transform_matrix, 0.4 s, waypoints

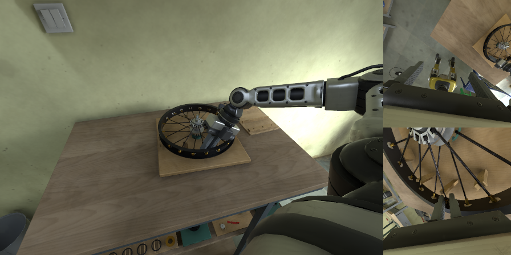R 394 -355 76, 18 49 -85, -34 -79 -52, 12. L 400 47 510, 0 0 -100, 0 -100 0, 110. Base. Head -39 39. Camera 106 -55 506, 60 -49 -63, -63 -77 0
right matrix: 0.924 -0.337 0.180 0.394 -0.381 -0.786 0.486 -0.355 -0.022 -0.518 -0.855 0.076; gripper: 0.012
left matrix: 1.000 0.002 0.000 0.400 0.002 -1.000 -0.001 0.047 0.000 0.001 -1.000 0.510; gripper: 0.110
base: 0.000 0.000 0.000
head: -0.686 0.681

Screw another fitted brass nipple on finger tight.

right matrix: 0.866 -0.485 -0.119 0.397 -0.497 -0.860 -0.114 -0.351 -0.048 0.158 -0.986 0.075
left matrix: 1.000 0.002 0.001 0.400 0.002 -1.000 -0.001 0.048 0.001 0.001 -1.000 0.510
head: -0.684 0.680
